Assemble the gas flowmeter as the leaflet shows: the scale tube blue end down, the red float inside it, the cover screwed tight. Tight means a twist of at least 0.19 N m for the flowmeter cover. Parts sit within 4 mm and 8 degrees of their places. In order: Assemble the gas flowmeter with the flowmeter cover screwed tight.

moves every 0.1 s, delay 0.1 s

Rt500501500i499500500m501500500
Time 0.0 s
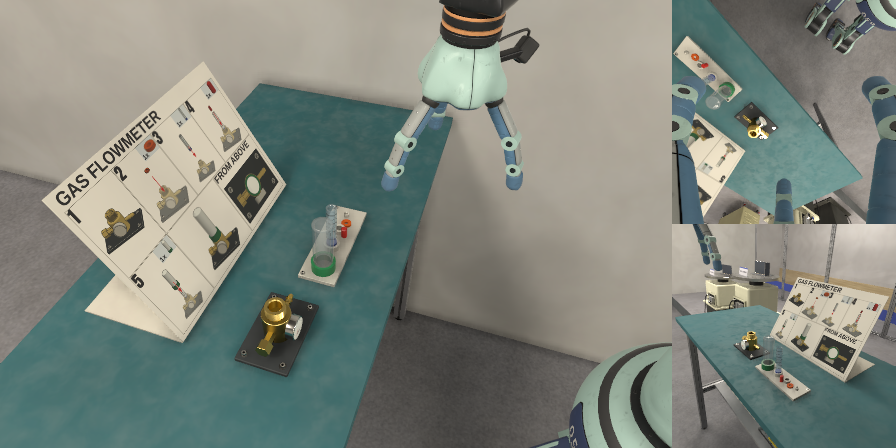C544 R533589371500600500502500400142t500418647i571541647m429541647e605527322

Rt500504501i495497502m505497502
R500501501t500515504i481489505m519489505
R499503503500501500500t500503500i498499500m502499500
R498504505500502500500t500510502i487492503m513492503
R497505506500502500500t500497497i505503496m495503496
R496506507500503500500t500499498
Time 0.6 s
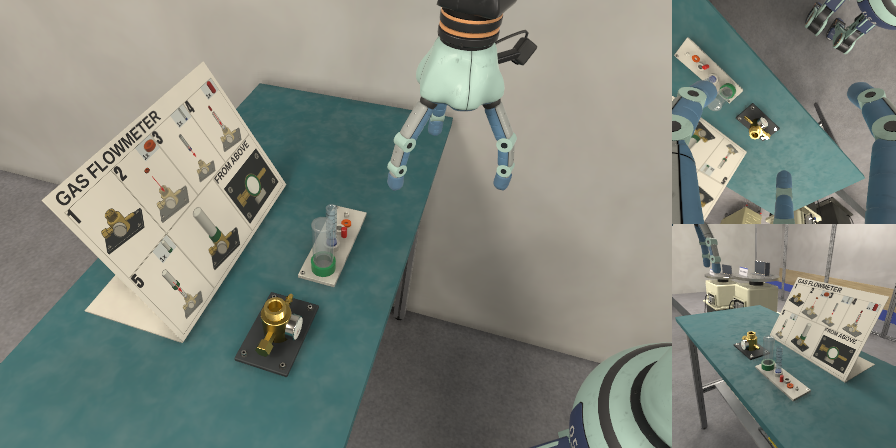C544 R532590372500600500500500400127t500427649i561535650m439535650e604527323

R495507509500504500500t500499498i505503497m495503497
R495508510500504500500t500504500i498499500m502499500
R495510512500504500500t500516501i483490502m517490502
R494511514500504500500t500505500i497498500m503498500
R493512515501505500500t500502499i499500498m501500498
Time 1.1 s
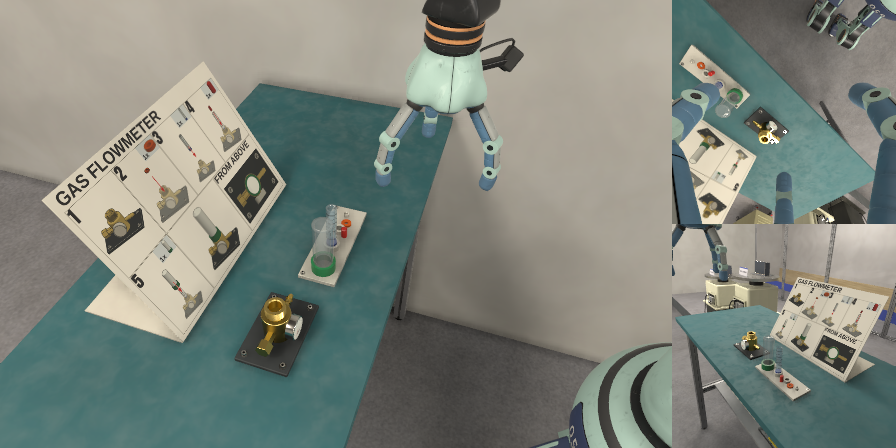C544 R530594377500600500494500400119t500433648i558534648m442534648e599528326

R493512515501506500500i502501498m498501498
R493513515500506500500i499499499m501499499
R493514517500506501500t500503500i497498500m503498500
R492514518500506501500t500506500i496498500m504498500
R492515518500506500500t500510501i488493501m512493501
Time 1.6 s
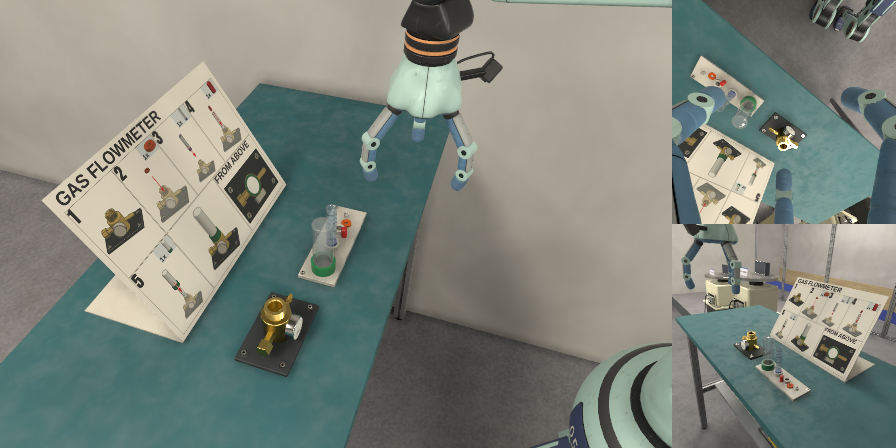C544 R526601386500600500483500401112t500435647i555532647m445532647e593529331

R491515518501507500500t500503500i496498500m504498500
R491515519501507500500t500502500i497498500m503498500
R491516519500507500500i499499499m501499499
R491516520500507500500t500503500i497498500m503498500
R491517520500507500500t500504500i496498500m504498500
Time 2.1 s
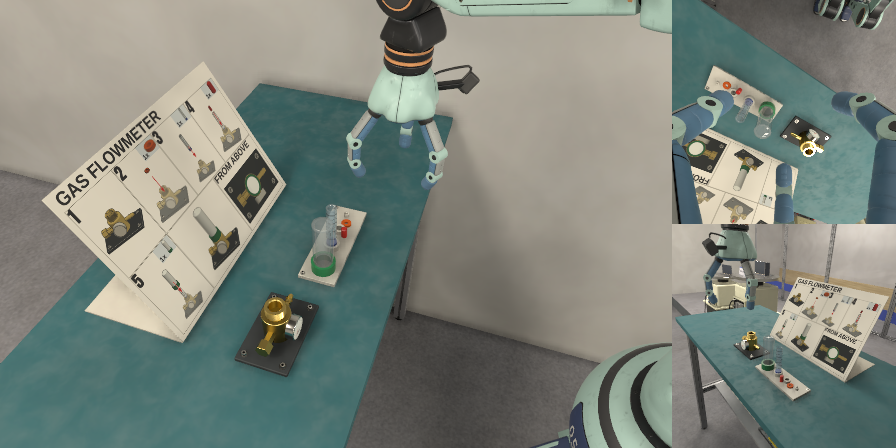C544 R521609396500600500471500404096t500442647i548527647m452527647e585532339

R491516520501507501500t500505500i496498500m504498500
R491516519501507501500i496498500m504498500
R491516519500507500500t500504500i496498500m504498500
R491516519500507500500t500503500i496498500m504498500
R491515519501507501500t500505500i496498500m504498500
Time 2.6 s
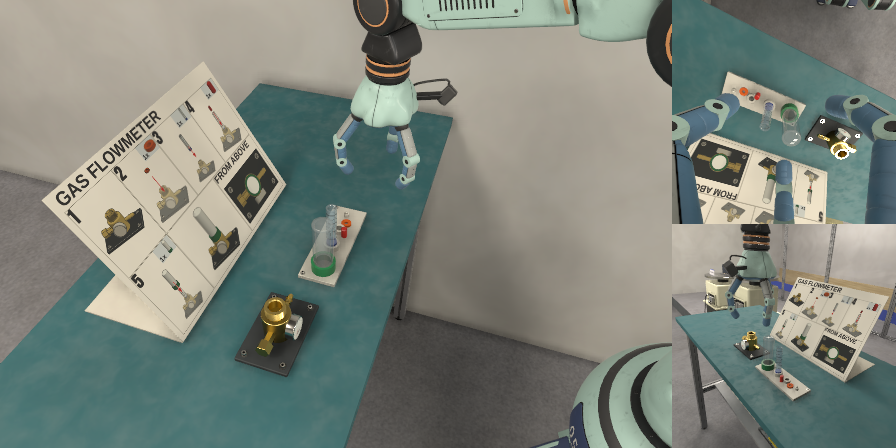C544 R516618407500600500458500409084t500448647i542524647m458524647e577537348

R492515518501507501500t500505500i496497500m504497500
R492515518500507500500t500506500i496497500m504497500
R492513517500506500500t500505500i496497500m504497500
R492513516500506500500t500505500i495498500m505498500
R493512514501505500500t500505500i495498500m505498500
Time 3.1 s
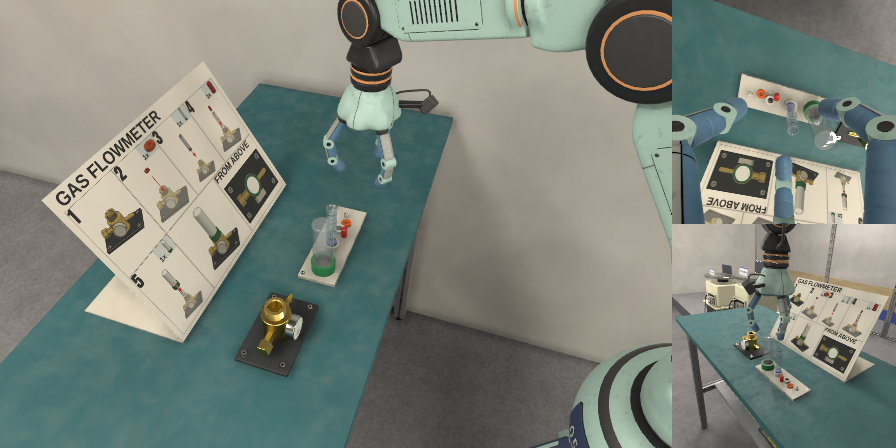C544 R512627417500600500447500416070t500456647i537521647m463521647e570544357

R494512514501505500500t500505500i495498500m505498500
R494512514500505501500t500506500i495497500m505497500
R494511513500505501500t500506500i495497500m505497500
R495509511500504500500t500506500i495497500m505497500
R496508509500503500500i498499499m502499499
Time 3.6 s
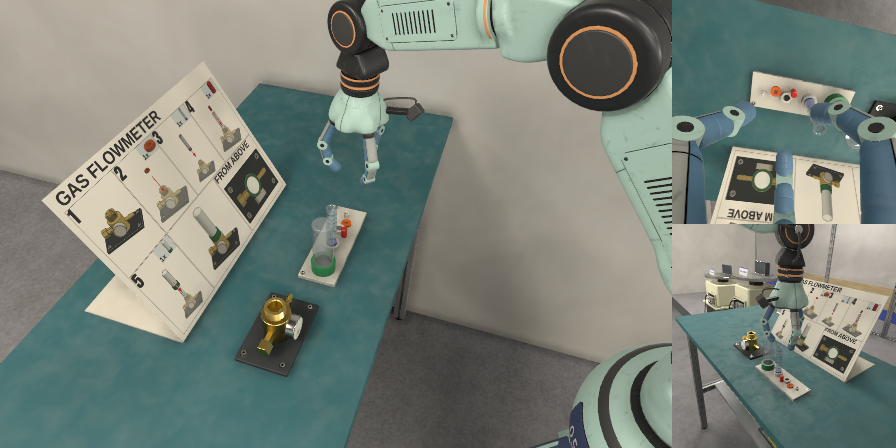C544 R508633425500600500438500421054t500464647i530517647m470517647e566549363

R497506507501502500500t500510497i488492496m513492496
R497505506501502500500t500506500i496497500m504497500
R497503504500502500500m503498501
R498502503t500502501i500500502m499500502
Rt500507498i491495497m509495497
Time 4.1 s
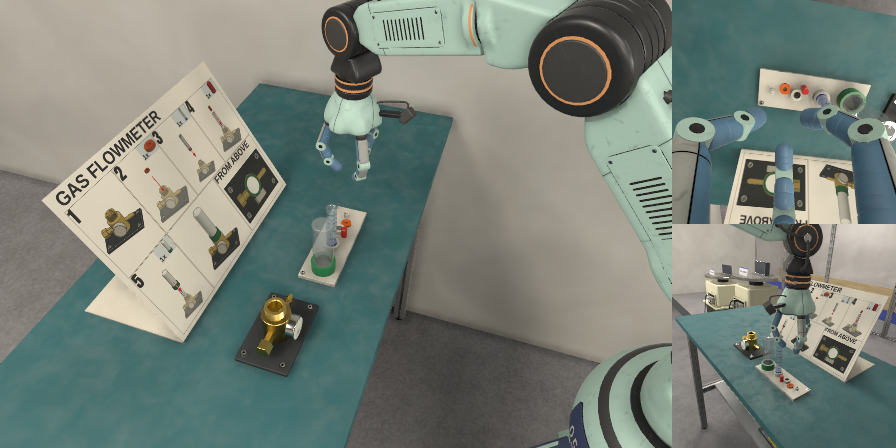C544 R506636429500600500435500424036t500473646i522513646m478513646e564553367

Rt500502499i498499499m502499499
R500500500t500500501i501501500m499501500
hold
Rt500499501
R500502500
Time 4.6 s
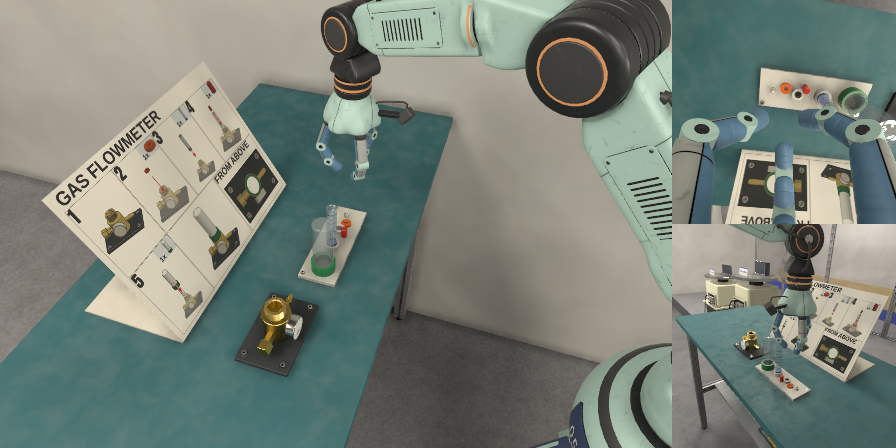C544 R506636429500600500435500424032t500475647i521512646m479512646e563553367

R500504500i500500501
R500507500
R499510500
R499514499
R499518499t500501500
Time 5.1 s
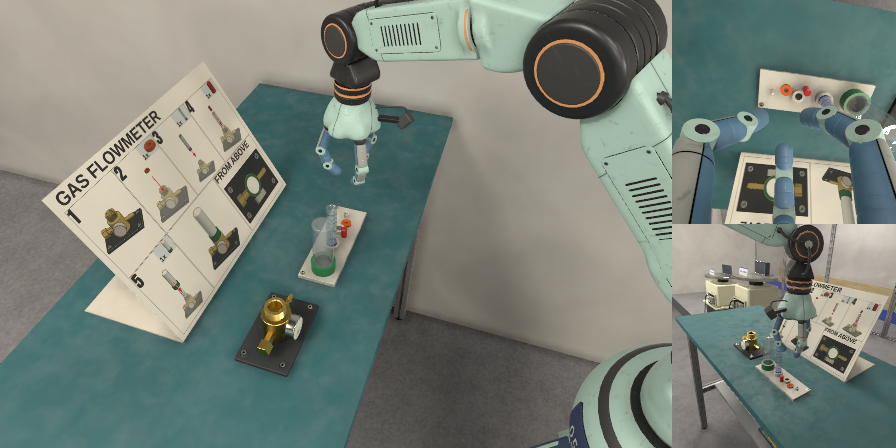C544 R506639429500600500435500424034t500475647i522512647m478513646e563554367

R499520500500499500500m501499501
R499521500i499500500
R499522499
R499521499500499501500i499499500
R499520499
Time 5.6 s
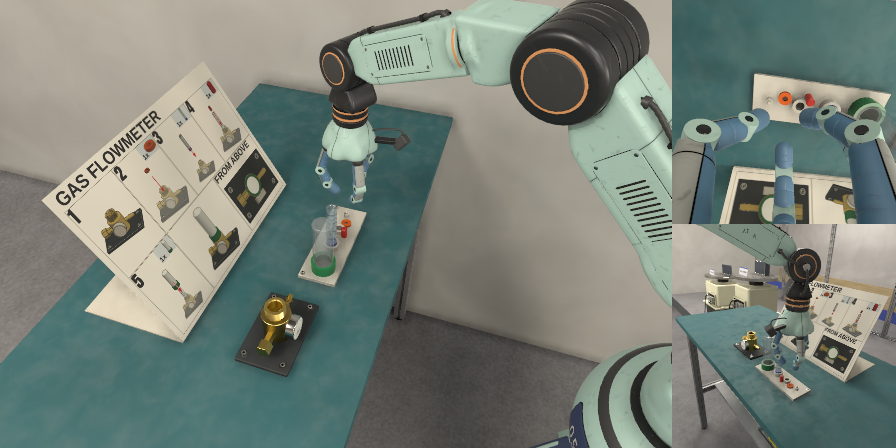C544 R505650429500600500435500424032t500476647i521512647m479512647e561557369

R499519500
R499518500
R499515500501499500500t500501500
R499511499
R500507499
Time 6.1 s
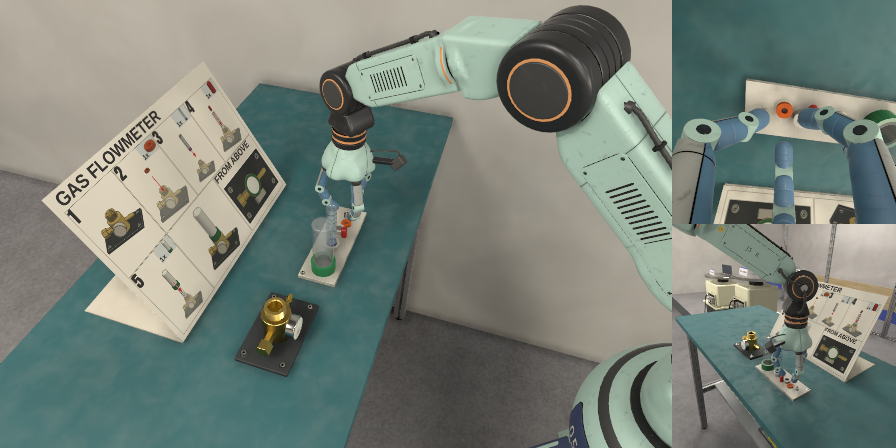C544 R505660429500600500437500423031t500476647i520512647m479512647e558560371

R500504500
hold
hold
R500500500
R500501500
R500503500
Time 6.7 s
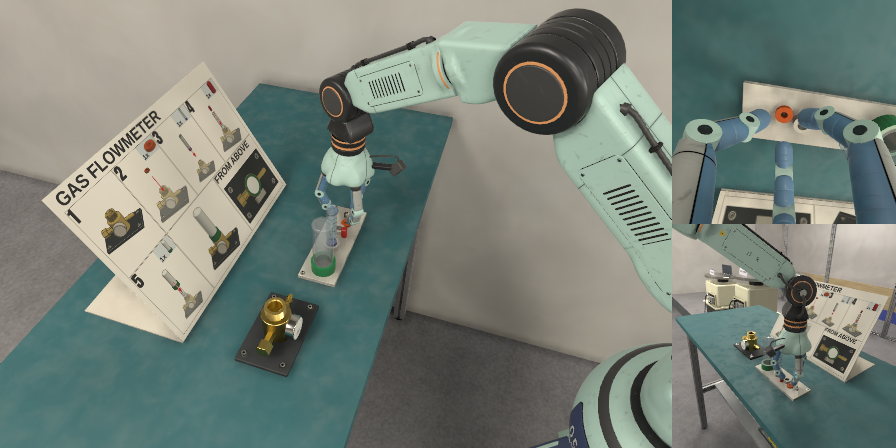C544 R504663429500600501437500423031t500477647i520512647m479512647e558561371

R500504500
R500506500
R500507500
R500508500
R500508500
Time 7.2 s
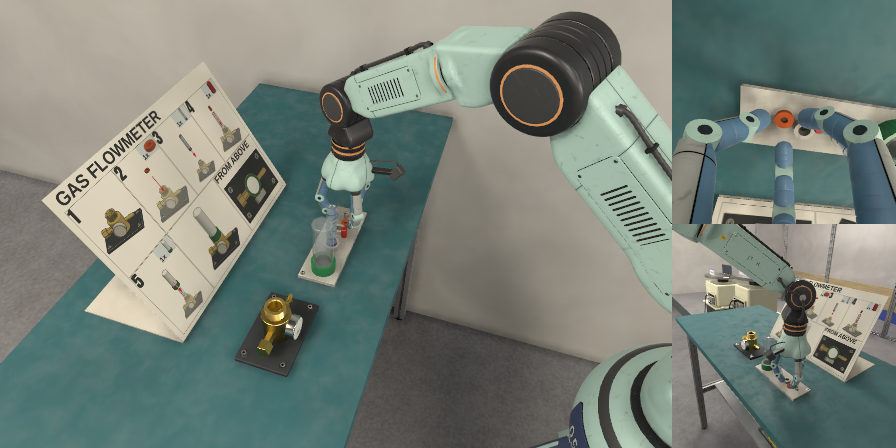C544 R504666429500600501437500423031t500477647i520512647m479512647e557562372

R500507500
R500505500
R500503500
hold
hold
Rt500505500i495497500m506497500
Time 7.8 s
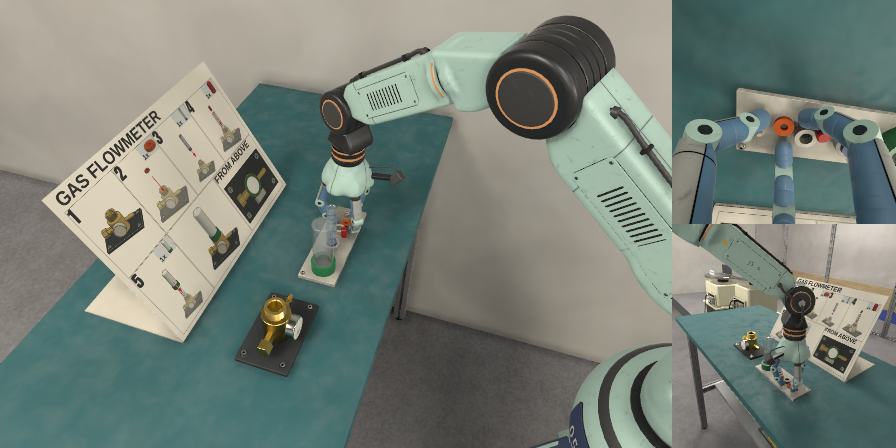C544 R504668428500600501437500423031t500477647i520511647m479512647e556563372

hold
Rt500506500i495497500
Rt500506500i495497500m506497500
Rt500505500i495497500m505497500
Rt500506500i495497500m505497500
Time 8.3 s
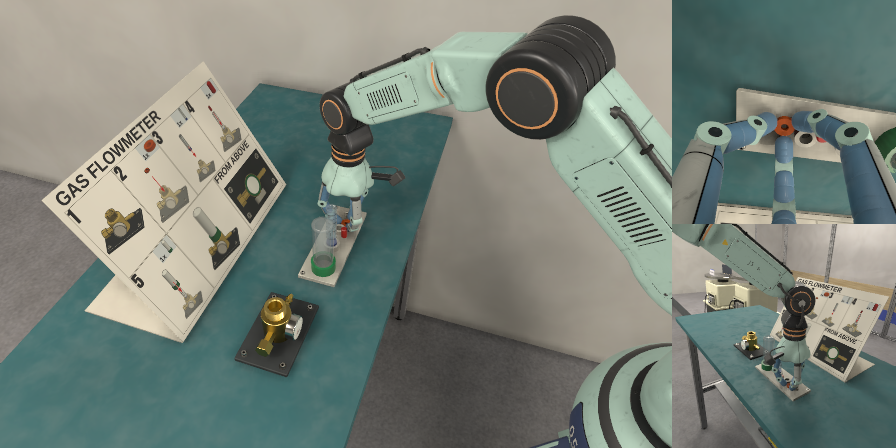C544 R504668428500600501437500423016t500485647i514508647m486508647e556563372

Rt500502499i497499498m503498498
Rt500505497i493496496m507496496
Ri492496495m508495495
Rm507496496
Rt500503499m506497497
hold
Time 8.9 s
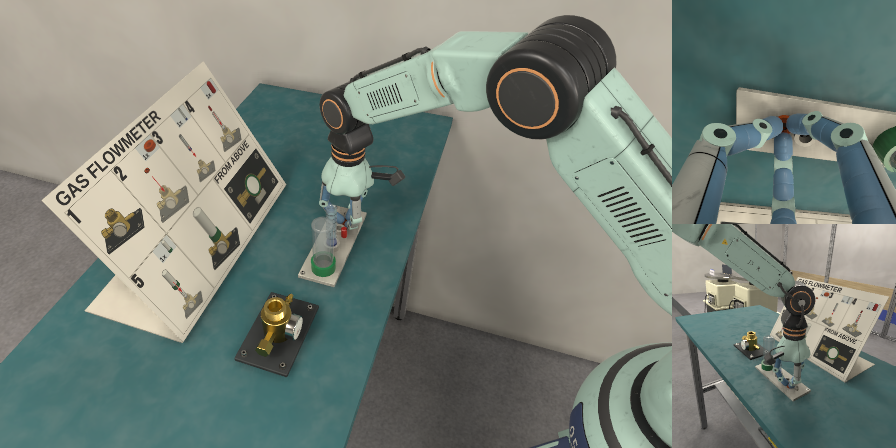C544 R504668428500600501437500423006t500490645i511505645m490505646e557563372

hold
R499500500t500501500i495498498m505498498
R499497500t500496500i499501499m500501499
R500493500t500492502i504503501m496504501
R500490500t500491501i506504501m493505501
R500489500t500492501i508504501m492505501
R500490500t500494500i506504501m494503501
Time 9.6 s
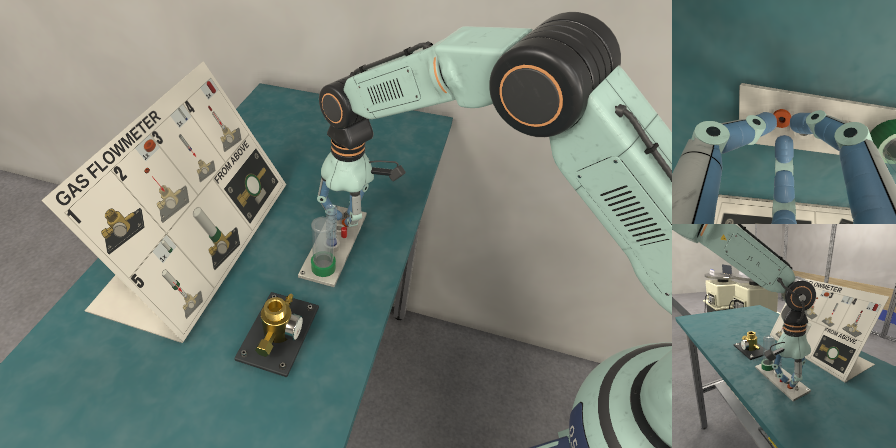C544 R504665428500600501437500423018t500482646i514508646m486508646e557562372

R500492500m496502500
R500494500
hold
R500499500i501500500
hold
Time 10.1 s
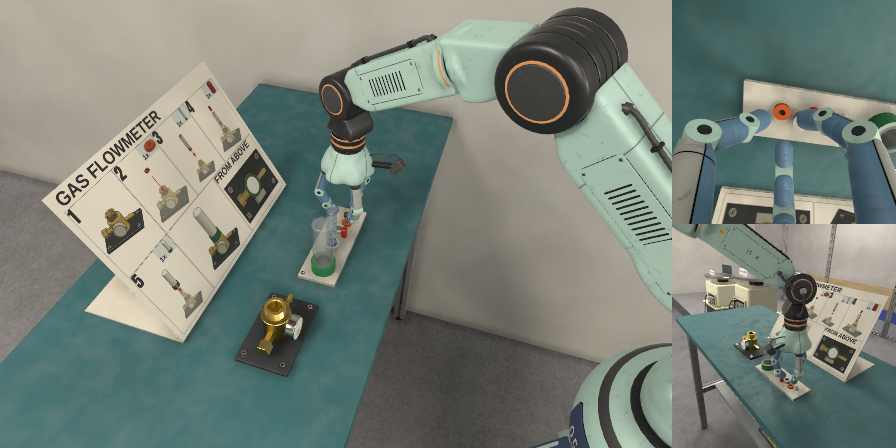C544 R504662428500600501437500423029t500478646i519511647m481511646e558561371

Ri501500500
Rt500499500
Rt500491503i508505503m492504503
Rt500472506i524514505m476514506
Rt500458504i540523503m459524503
Rt500454497i543525497m457525497
Rt500468495m469518494
Rt500480495i516509495
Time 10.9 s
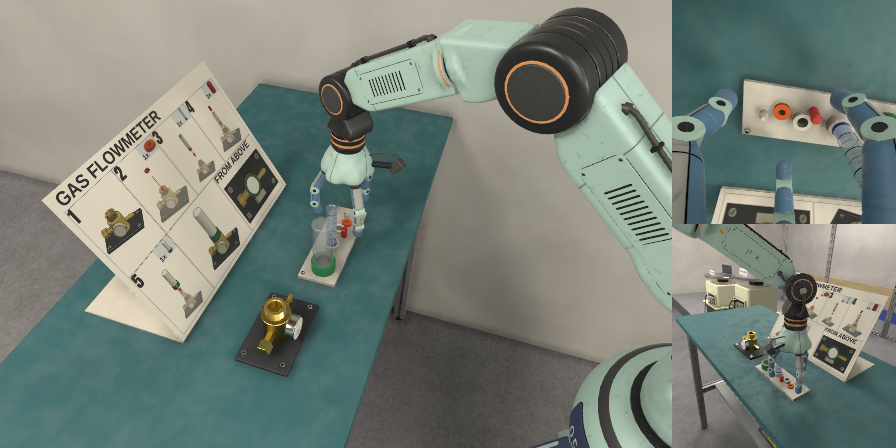C544 R504662428500600501437500423112t500436651i555532652m445532651e558561371

hold
hold
Rt500502500i499499500m502499500
Rt500514500i490494500m511494500
hold
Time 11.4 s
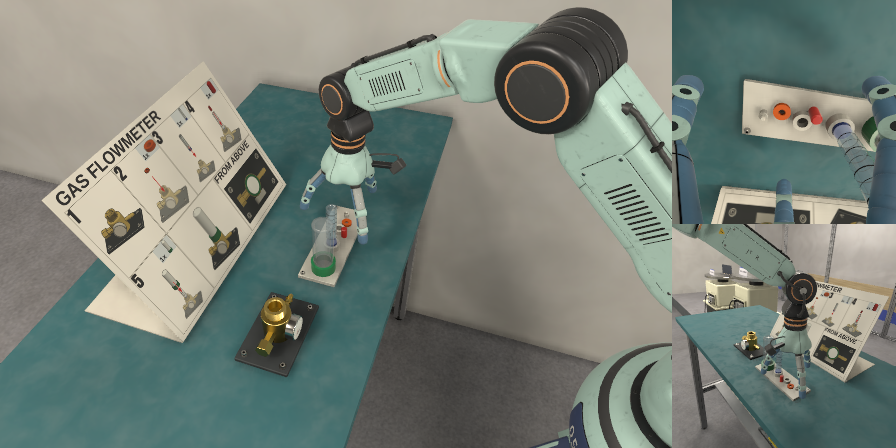C544 R504662428500600501437500423142t500417646i571540647m429541647e558561371

Rt500511500i491495500m510494500
Rt500507500i491495500m509494500
Rt500505500i491495500m510494500
Rt500505500i491495500m510494500
Rt500506500i491495500m510495500
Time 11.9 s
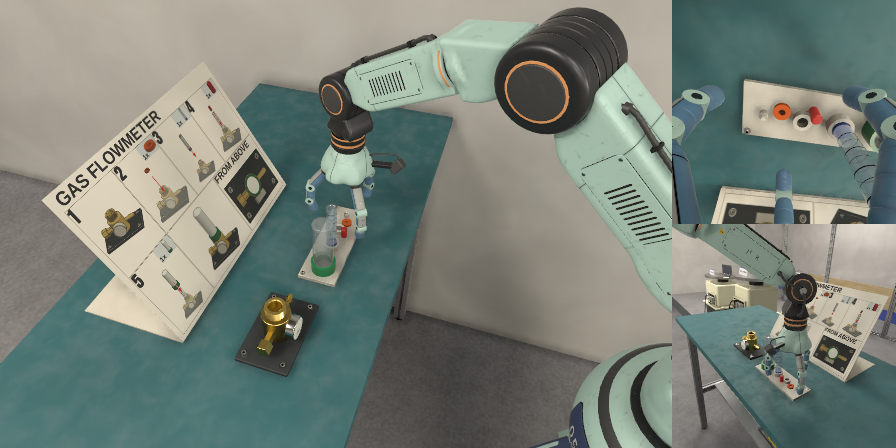C544 R504662428500600501437500423111t500435647i555531647m446531647e558561371

Rt500507500i491495500m510494500
Rt500508500i491495500m510494500
Rt500508500i490495499m510494496
Rt500508499i490495495m510494491
Rt500508500i490494491m511494487
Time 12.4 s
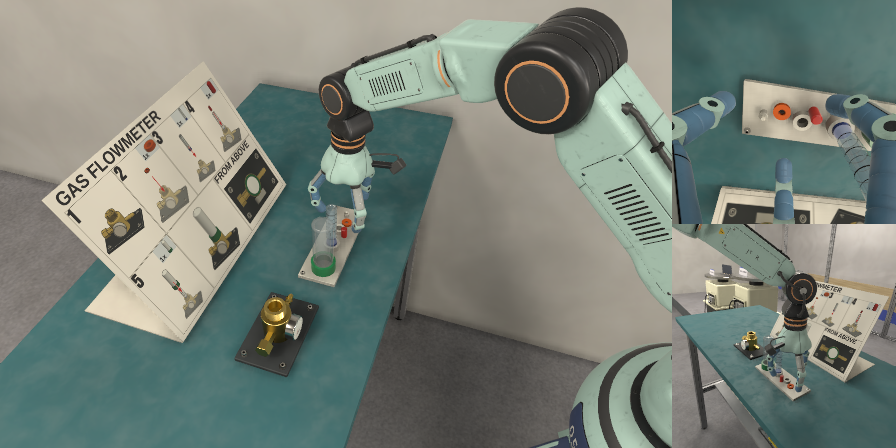C544 R504662428500600501437500423083t500445647i542524647m461522646e558561371

Rt500509499i489493487m510494490
Rt500512493i490494490m510495494
Rt500512490i490495494m509495498
Rt500512488i492495498m506497499
Rt500511492i495497500
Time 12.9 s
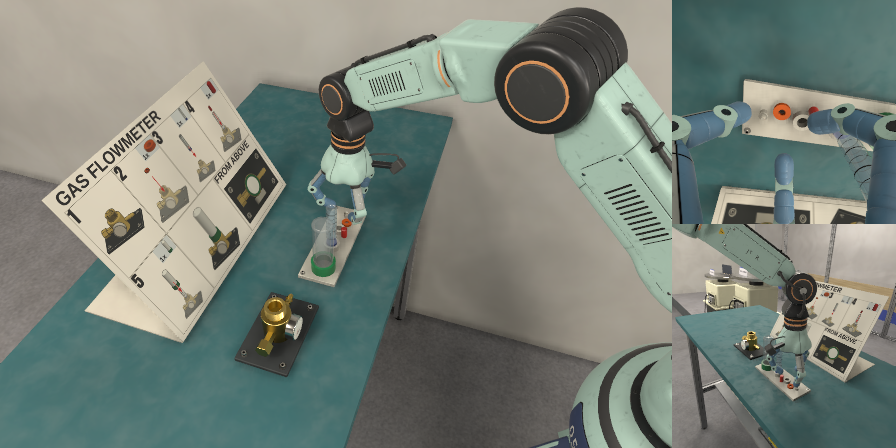C544 R504662428500600501437500423047t500462641i525515633m477514633e558561371

Rt500509496i497498500
Rt500507499
Rt500505500
Rt500494502i498499499m502499499
Rt500502500i499500500m501499500
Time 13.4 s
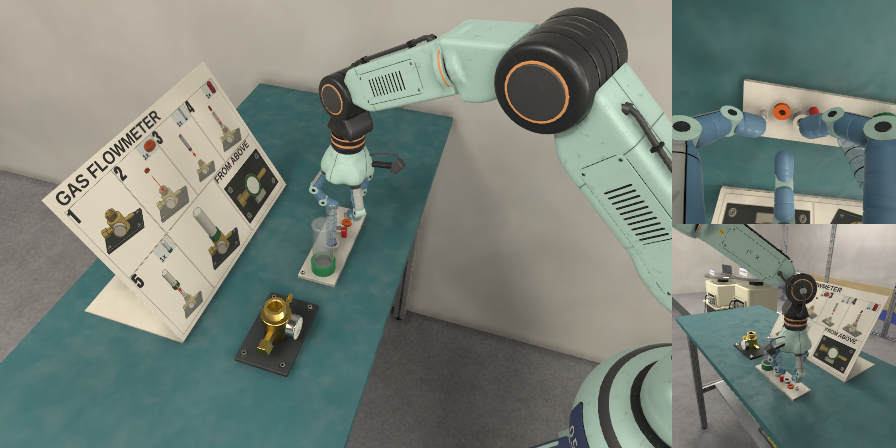C544 R504662428500600501437500423032t500475633i520512633m480512633e558561371

Rt500503499
Ri501500500
hold
hold
hold
hold
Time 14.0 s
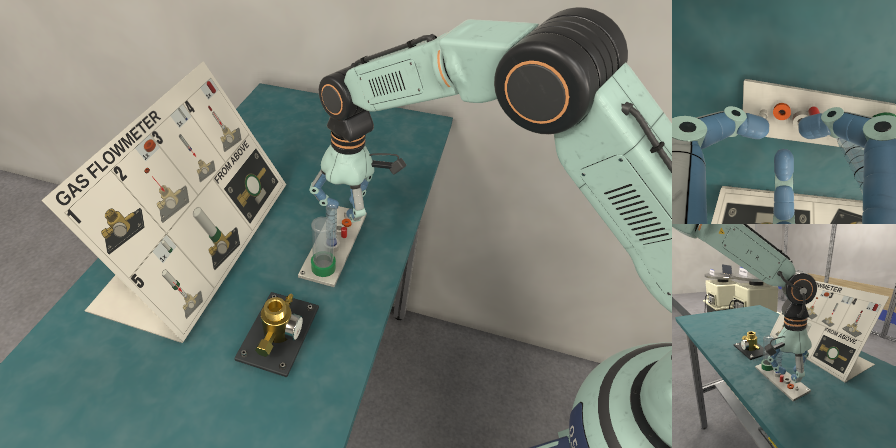C544 R504662428500600501437500423029t500477633i520511632m481511633e558561371

R500500501
hold
R501501500
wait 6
R500501501
hold
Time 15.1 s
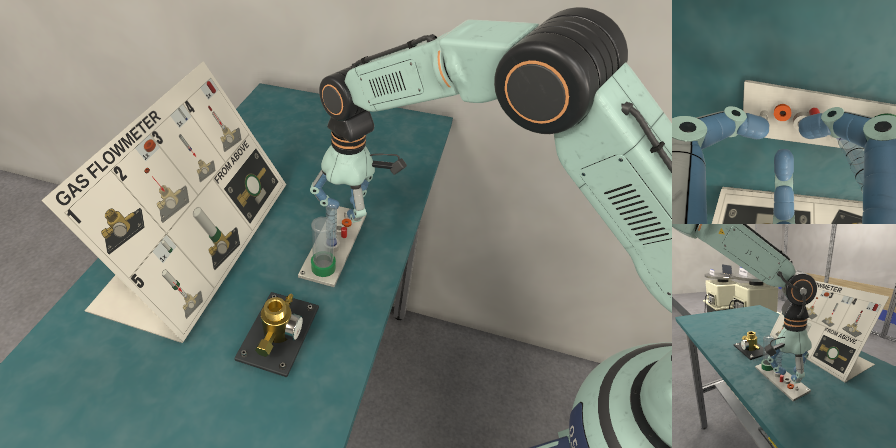C544 R505662429500600501437500423029t500477633i520511632m481511633e558561371

hold
hold
hold
hold
hold
hold
R500501500
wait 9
R501500501
hold
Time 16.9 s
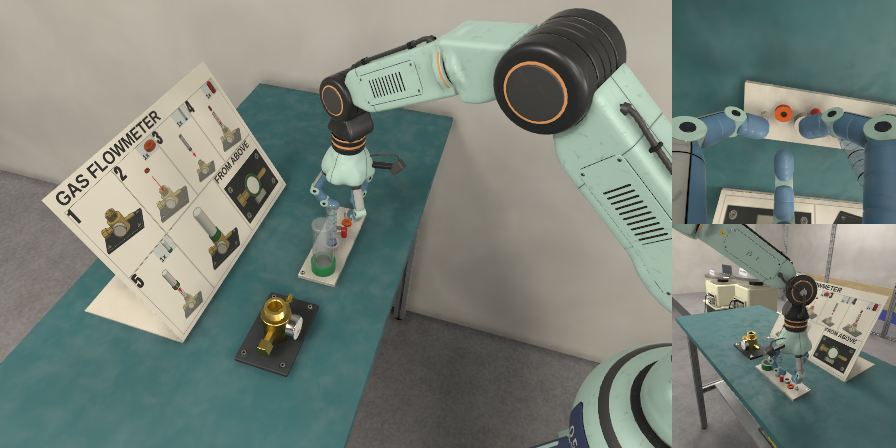C544 R505662429500600501437500423029t500477633i520511632m481511633e558561371

R500501500
hold
R500500500
hold
R500500500
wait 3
R500501500
R500503500
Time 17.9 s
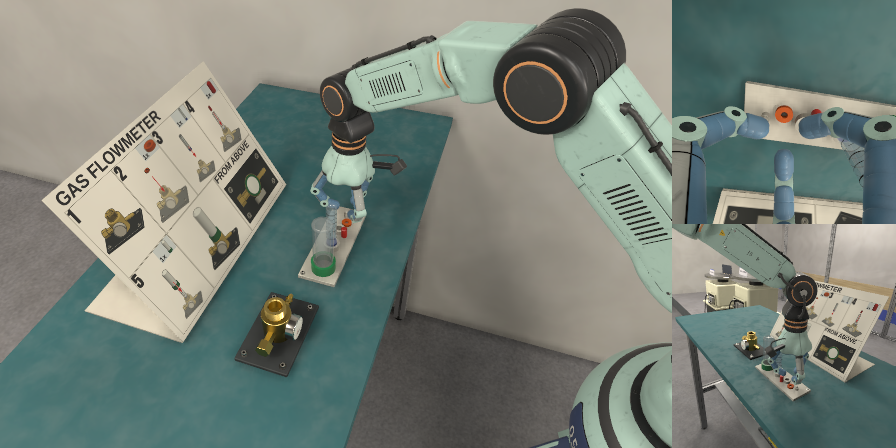C544 R505662429500600501437500423029t500477633i520511632m481511633e558561371

R500504500500501500500
R500506500
R500507500500501500500
R500508500
R500509500500501500500
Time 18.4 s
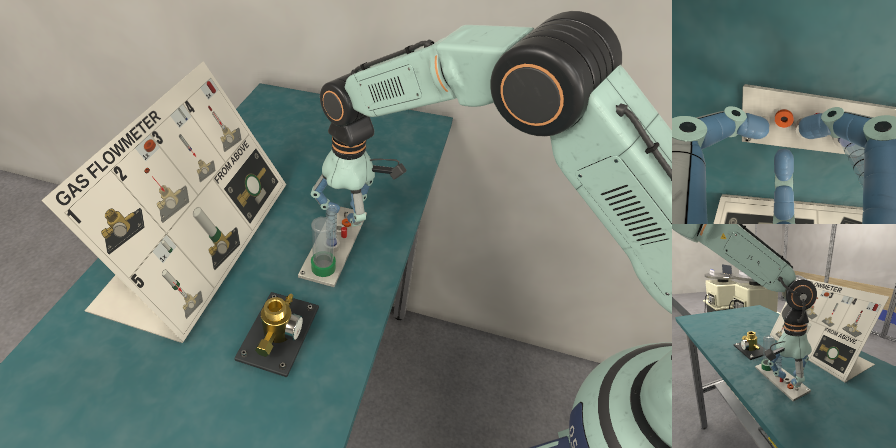C544 R505665429500600500436500423029t500477633i520511632m481511633e557562372

R500509500500502500500
R500508500
R500508500500501500500
R499508500
R499506500500501500500
